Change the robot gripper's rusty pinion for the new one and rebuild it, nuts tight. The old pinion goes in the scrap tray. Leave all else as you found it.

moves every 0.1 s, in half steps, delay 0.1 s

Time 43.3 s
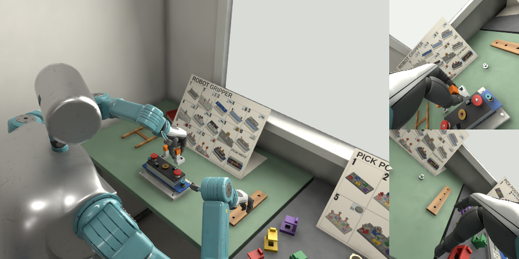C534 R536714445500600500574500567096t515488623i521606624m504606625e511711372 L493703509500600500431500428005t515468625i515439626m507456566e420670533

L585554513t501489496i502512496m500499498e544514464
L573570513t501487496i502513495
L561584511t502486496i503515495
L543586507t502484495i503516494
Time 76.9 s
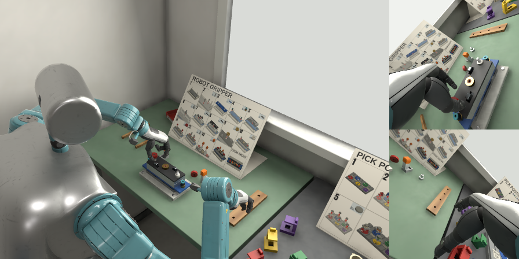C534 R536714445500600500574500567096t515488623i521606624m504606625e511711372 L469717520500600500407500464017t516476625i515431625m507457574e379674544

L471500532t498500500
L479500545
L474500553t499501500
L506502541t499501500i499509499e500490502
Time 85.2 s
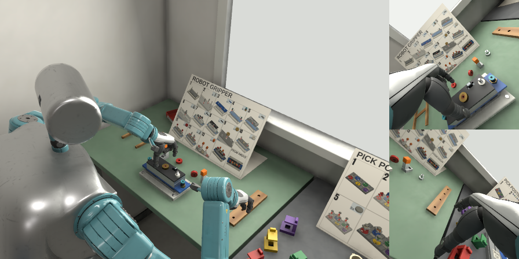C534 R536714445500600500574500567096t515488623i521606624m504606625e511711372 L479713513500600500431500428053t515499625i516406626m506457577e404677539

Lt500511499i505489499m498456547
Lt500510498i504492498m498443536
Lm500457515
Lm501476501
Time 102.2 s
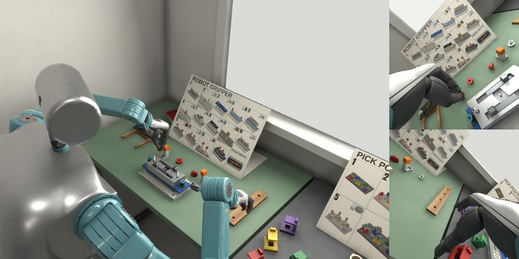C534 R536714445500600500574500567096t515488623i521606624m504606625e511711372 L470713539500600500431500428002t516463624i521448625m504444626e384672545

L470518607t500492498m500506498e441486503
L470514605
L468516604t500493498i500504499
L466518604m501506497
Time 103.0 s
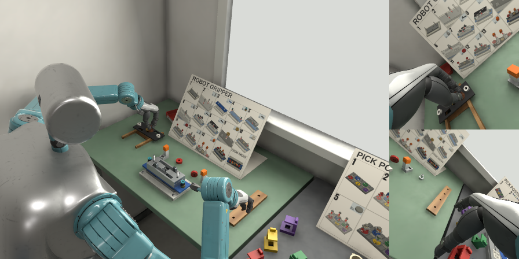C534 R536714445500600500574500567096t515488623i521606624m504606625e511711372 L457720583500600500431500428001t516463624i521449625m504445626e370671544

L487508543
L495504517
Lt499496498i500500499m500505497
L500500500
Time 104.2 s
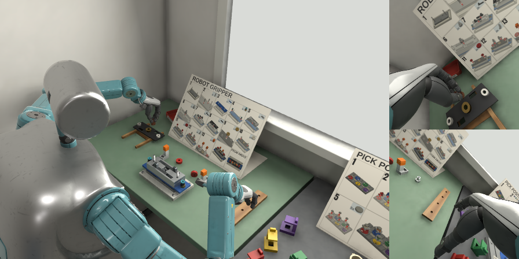C534 R544714454500600500574500567096t515488623i521606624m504606625e519711381 L463722597500600500431500428002t516463624i521448624m504445625e379671553

B550504499
B543504500
B531503500
B515501500
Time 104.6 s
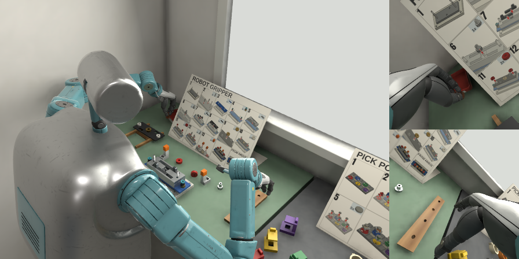C534 R558715468500600500575501567096t515488623i521606624m504606625e533711395 L477722612500600500431500428002t516463624i521448624m504445625e392671567

hold
hold
hold
hold
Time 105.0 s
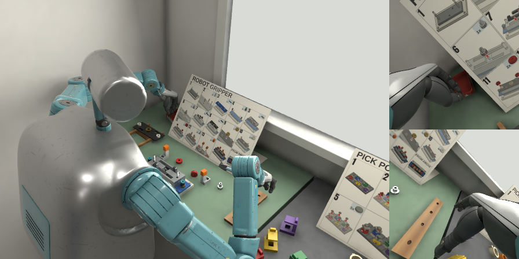C534 R558714468500600500575500567096t515488623i521606624m504606625e533711395 L477721612500600500431500428002t516463624i521448624m504445625e393671568

hold
hold
L506500511500504500500
L514502524500510500500
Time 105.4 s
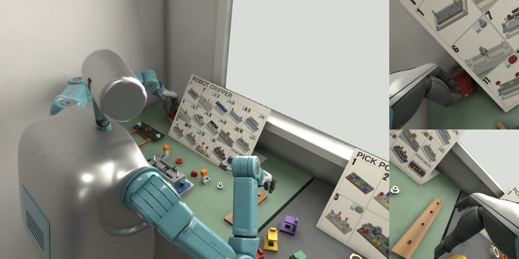C534 R558714468500600500575500567096t515488623i521606624m504606625e533711395 L478722613500600500430500428002t516463624i521448624m504445625e393671568

L526506540500520500500
L534510554500526500500
L533518552500524500500t498494498m501505498
L524526540502518500500t499493498i499502500
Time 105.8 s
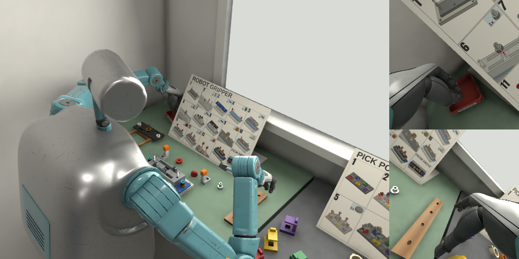C534 R558714468500600500575500567096t515488623i521606624m504606625e533711395 L484724622500600499420499440002t516463624i521448624m504445625e406672568

L513538522t499492497m501506497
L505544509i499503499
L502536502
L500522502t499496499i500501500m500505498
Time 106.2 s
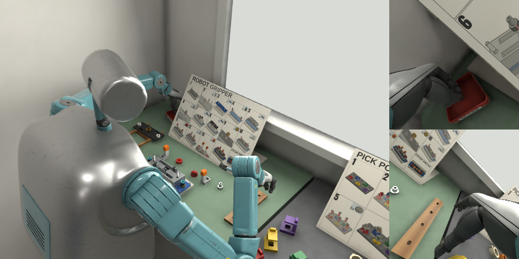C534 R558714468500600500575500567096t515488623i521606624m504606625e533711395 L486732625499600500417500444002t515463624i521448625m504445625e412676566

hold
hold
hold
hold
hold
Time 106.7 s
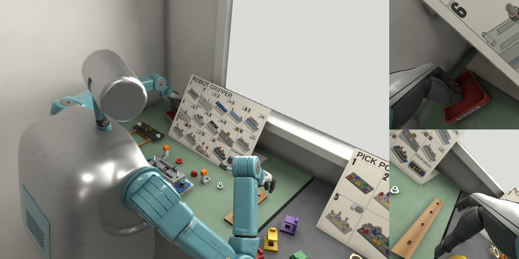C534 R558714468500600500575500567096t515488623i521606624m504606625e533711395 L486733626500600500417500444002t515464624i521448625m504445625e412676566

Lt499497499m500502499
Lt500500499i499500500m500501500
L498498500t500501500i500499500m500499500
L498494502t500502500i500498500m500498500
L500484500t500502500i500497500m500498499
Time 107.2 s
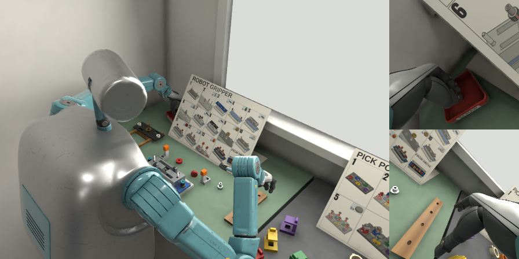C534 R558714468500600500575500567096t515488623i521606624m504606625e533711395 L485733626499600500417500444005t515465624i521447625m503443626e412676566

L500470498t500503500i500496500m500497500
L495456491500498500500t500508500i500488500m500491500
L489448480500492500500t500510500i500486500m501489500
L476458460498482500500t500507500e436476508
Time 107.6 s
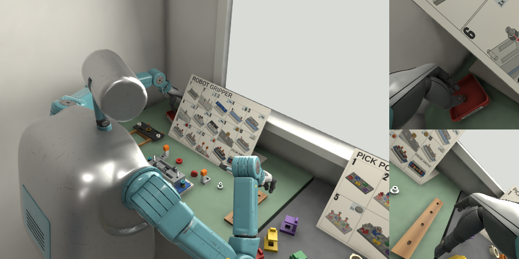C534 R558714468500600500575500567096t515488623i521606624m504606625e533711395 L485724624500600501419500441022t515473624i521436625m503435625e407673568

L466474444498474500500
L467490450498476500500
L477496464498482500500
L489498482498490500500
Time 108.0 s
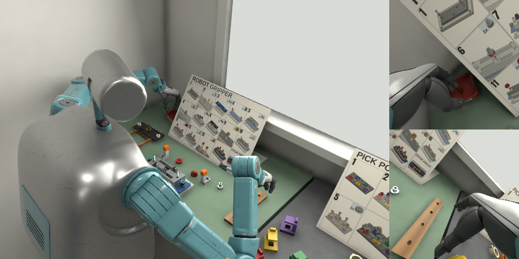C534 R558714468500600500575500567096t515488623i521606624m504606625e533711395 L478721614500600500430500429030t515476624i521431625m504431625e394670568

hold
L500500500500500500500
hold
hold
B498500500
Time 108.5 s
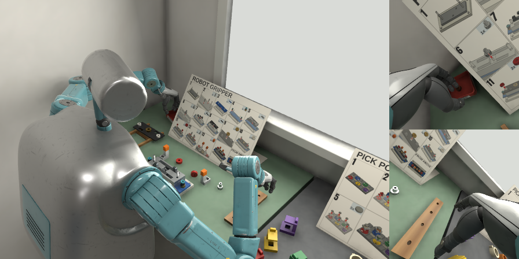C534 R558714468500600500575500567096t515488623i521606624m504606625e533711395 L478720613500600500431500428030t515476624i521431625m504431625e393670568

B490499500
B476498500
B462497499
B452497499
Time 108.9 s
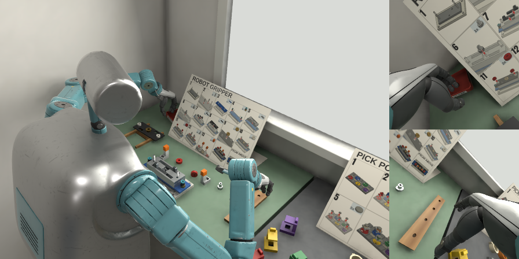C534 R552714461500600500575500567096t515488623i521606624m504606625e526711388 L472721606500600500431500428030t515476624i521431625m504431625e387670561

B449497499
B453497500
B463497500
B478498500
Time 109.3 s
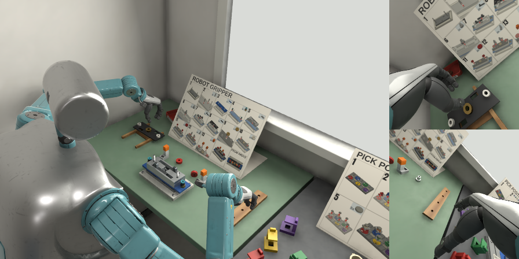C534 R537714446500600500575500567096t515488623i521606624m504606625e512711373 L457720591500600500431500428030t515476624i521431625m504431625e373670546

hold
hold
hold
hold
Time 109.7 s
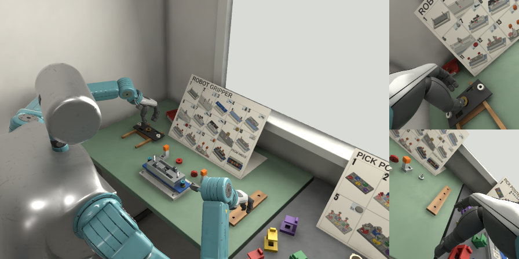C534 R536714445500600500575500567096t515488623i521606624m504606625e511711372 L456721590500600500431500428030t515476624i521431625m504431625e372670545

hold
hold
L510500489500502500500t500502500i500498500m500497500
L522500473500504500500t500505500i500495500m500495500
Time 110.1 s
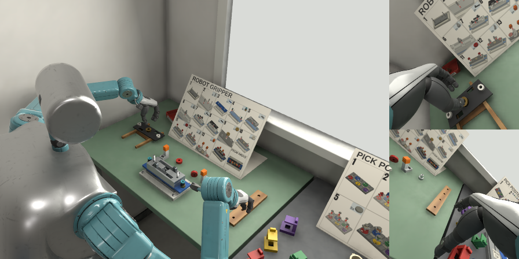C534 R536714445500600500575500567096t515488623i521606624m504606625e511711372 L457720589500600500430500428031t515476624i521430625m504430625e372670545

L544500450500508500500
L561502434500510500500
L571502422500512500500m500499500
L574500416500514500500
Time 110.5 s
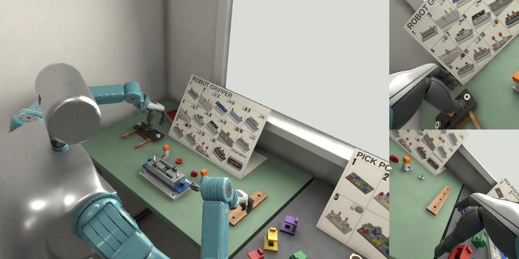C534 R536714445500600500575500567096t515488623i521606624m504606625e511711372 L468721576500600500425500433039t515481624i521426625m504426625e379672545

L576498414500514500500e557504497
L576498413500514500500e561500495
L578498411500514500500
L580500411500512500500
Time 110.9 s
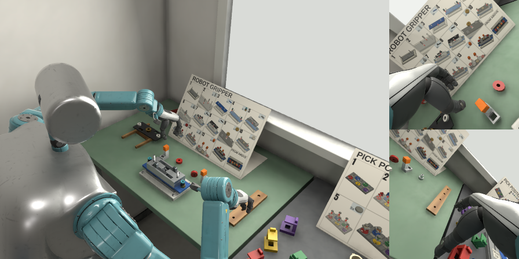C534 R536714445500600500575500566096t515488623i521606624m504606625e511711372 L485720558500600500419500442040t515481624i521426625m504426625e392674544

L580498415500512500500
L578498415500514500500
L576500414500514500500
L576502413500514500500e576500467
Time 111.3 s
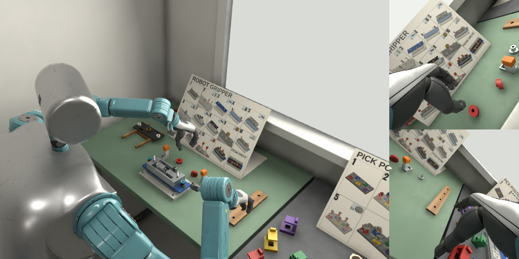C534 R536714445500600500575500566096t515488623i521606624m504606625e511711372 L501720539500600500414500450040t515481624i521426625m504426625e408676538

L574500414500514500500e574496463
L574498414500514498500e573496457
L576498413500512498500
L576502413500512500500
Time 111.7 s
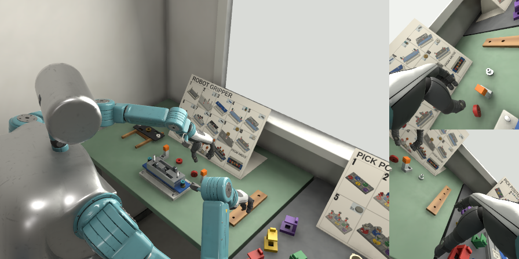C534 R536714445500600500575500566096t515488623i521606624m504606625e511711372 L518720521500600500409500458040t515481624i521426625m504426625e424675529

L571510418500512500500
L564516427500510498500
L542524452
L522526477
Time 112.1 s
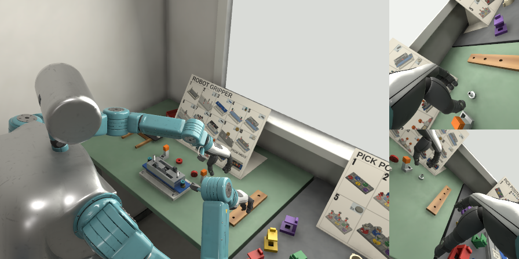C534 R536714445500600500575500566096t515488623i521606624m504606625e511711372 L531723506500600500406500465040t515481624i521426625m504426625e437676516

L507518493
hold
hold
L500500500
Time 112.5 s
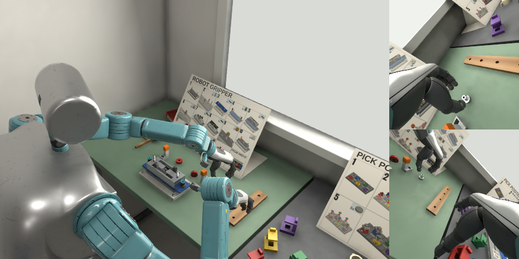C534 R536714445500600500575500567096t515488623i521606624m504606625e511711372 L531726505500600500407500464040t515481624i521426625m504426625e438677514

hold
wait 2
L498518498t500496500i500504500m500505500
L497536495500502502500
L499544496t500496500i500504500m500505500e499514494
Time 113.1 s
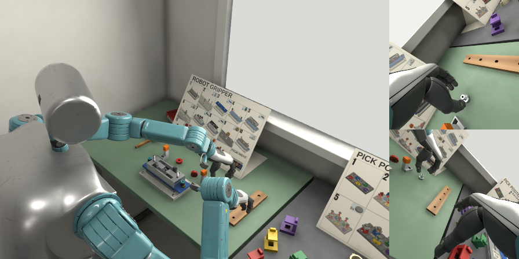C534 R536714445500600500575500567096t515488623i521606624m504606625e511711372 L531729504500600500406500465034t515478624i521429625m504429625e437679514

L500538498t500497500i500504500m500504500e499512494
L500524500t500497500e498508498
Le498504500
Li500501500m500501500
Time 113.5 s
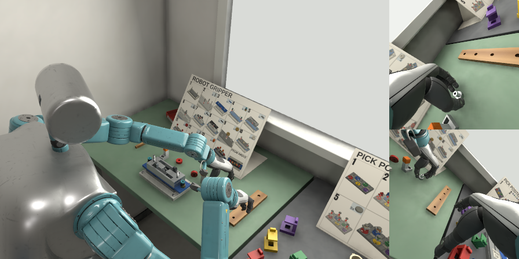C534 R536714445500600500575500567096t515488623i521606624m504606625e511711372 L531735504499600500406499465027t515475624i521432625m504433625e438680513

Lt500495499i500504499m500502499
Lt500501500i501500500m500500499
Lt500498500i500502500m500501500
Lt500501501i500499501m500499501
Lt500499500i500501500m500500501
Lt500499500i500502500m500502500
Lt500496500i500505500m500505500
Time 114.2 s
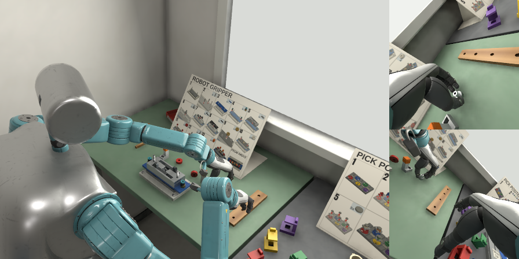C534 R536714445500600500575500567096t515488623i521606624m504606625e511711372 L531735504499600500406499465023t515472624i521435625m504434625e438680513

Lm500505500
Lt500496500i500505500m500505500
Lt500497500i500505500m500505500
Lt500497500i500505500m500505500
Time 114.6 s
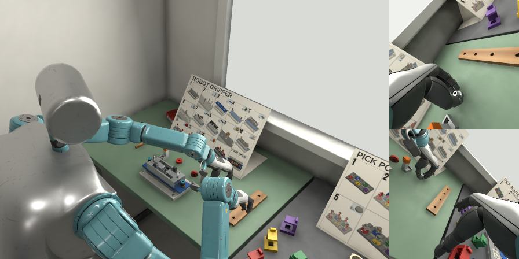C534 R536714445500600500575500567096t515488623i521606624m504606625e511711372 L531735504499600500406499465012t515468624i521441626m504441626e437680513

Lt500497500i500505500m500505500
Lt500496501i500506500m500506500
Li500506500m500506500
Lt500498499i500502499m500501499
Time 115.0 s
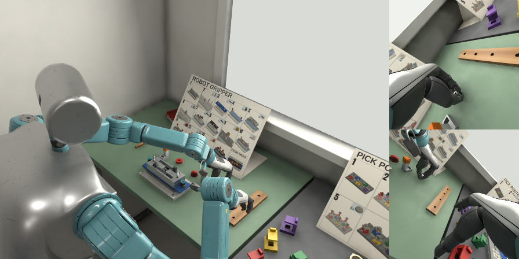C534 R536714445500600500575500567096t515488623i521606624m504606625e511711372 L531734504500600500406500465005t515466625i521447626m504446626e438680513

Lt500494497i500503498m500501498
Lt500490496i499504497m500502498
Lt500493498i500499499m500502499
Lt501492498i500501498m500505498
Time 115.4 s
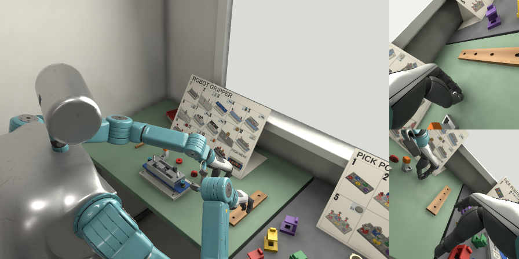C534 R536714445500600500575500567096t515488623i521606624m504606625e511711372 L531735504499600500406499465002t515464624i521449625m504445626e438680513

hold
Li500504499m501506498
hold
L500498500
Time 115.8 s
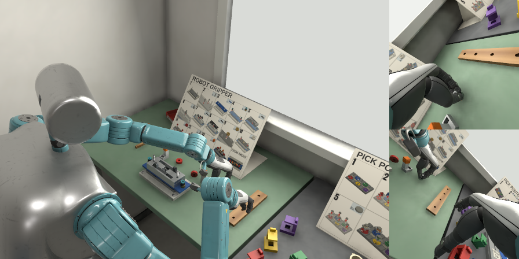C534 R536714445500600500575500567096t515488623i521606624m504606625e511711372 L531735504499600500406499465002t517464624i521449625m504446626e438680513

L500486500t499494498
L498470498
L492444499
L482422501
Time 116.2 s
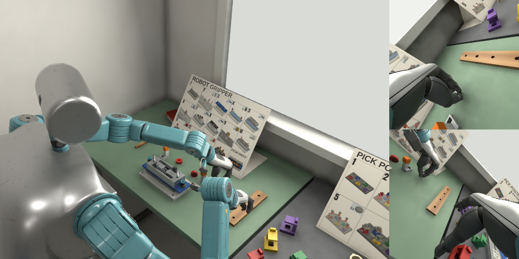C534 R536714445500600500575500567096t515488623i521606624m504606625e511711372 L530728504499600500406500465002t516464624i521449625m504446626e437678515

L459414506500494500500
L436422510500486500500e459468554
L415446513500478500500t499492498m500506497
L401468515498472502500t499491497
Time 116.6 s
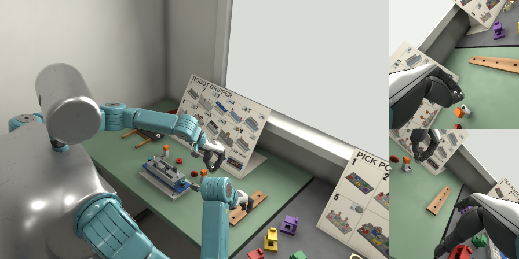C534 R536714445500600500575500567096t515488623i521606624m504606625e511711372 L518712506501600500410501457002t516464624i521449625m504446626e429672526

L392484516498468502500t499490497i499504499
L390494518500466502500
L390500518500468502500i499504498m501507497e440506537
L394504518500470502500e438506533
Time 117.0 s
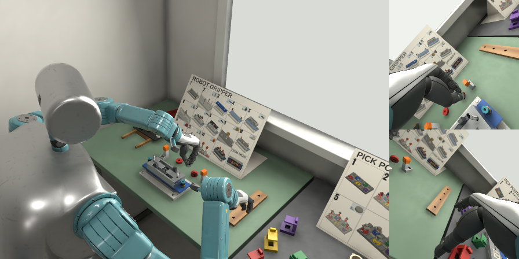C534 R536714445500600500575500567096t515488623i521606624m504606625e511711372 L495710509501600500422501437001t516463624i521449625m504446626e415674535

L405514516500476502500e439510527
L419522514500484502500
L448530510
L479530505t498493498i500503499m500506497
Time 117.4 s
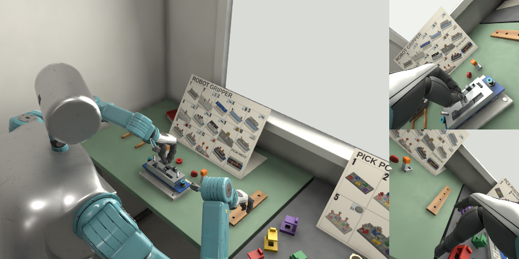C534 R536714445500600500575500567096t515488623i521606624m504606625e511711372 L478714512501600500430501428001t516463624i521449625m504446626e404677540

L496518501t498494498i500502499
L500508500500498502500i500501500
L500502500
hold
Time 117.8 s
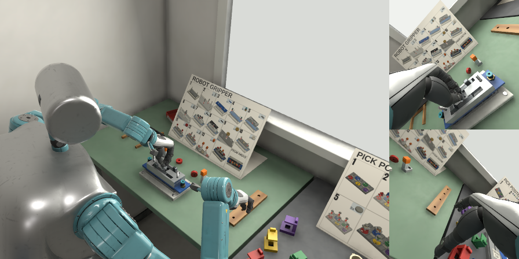C534 R536714445500600500575500567096t515488623i521606624m504606625e511711372 L478716512500600500431500428002t516464624i521448625m504446626e403678539

hold
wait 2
L506502503
L510504503
L508504503
